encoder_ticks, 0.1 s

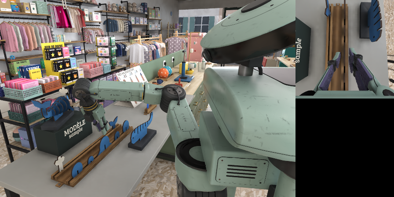R joints 83 110 -84 92 -91 106 114, 634 -383 141, -11 -39 -92, -96 27 0, 24. Torso joints 618. Base. Camera 305 430 586, 12 -94 -33, -99 -13 -1
2987,3298,1095,3100,1007,3250,3343,24,618,0,0,2048

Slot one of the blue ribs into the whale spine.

2987,3288,1086,3113,1000,3241,3355,24,618,0,0,2048
